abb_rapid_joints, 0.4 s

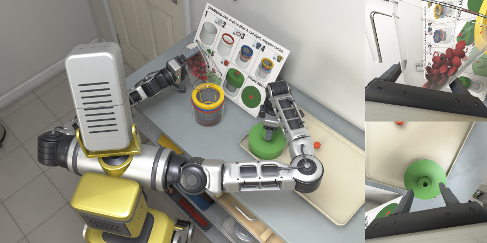R joints -46 98 49 108 96 -91 -64, 372 -414 113, 0 0 -100, -100 3 0, 64. L joints 50 10 -55 99 -5 -35 123, 561 -109 232, 77 -63 7, 21 15 -97, 100. Torso joints 423. Base. Camera -415 -371 1229, 55 20 -81, 24 -97 -7
T_ROB_R: MoveAbsJ [-46.4,98.4,49.1,108.2,96.3,-90.5,-63.9], vmax, fine, tool0;
T_ROB_R: g_MoveTo 64.3;
T_ROB_L: MoveAbsJ [49.7,10.2,-55.3,99.5,-4.6,-34.9,123.2], vmax, fine, tool0;
T_ROB_L: g_MoveTo 100.1;
Set_torso [422.9];
Set_base [0.0,0.0,0.0];

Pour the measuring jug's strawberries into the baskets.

T_ROB_R: MoveAbsJ [-46.3,98.3,49.1,108.2,96.3,-90.6,-63.9], vmax, fine, tool0;
T_ROB_L: MoveAbsJ [50.7,10.7,-56.6,100.1,-5.8,-35.4,124.1], vmax, fine, tool0;
T_ROB_L: g_MoveTo 85.0;
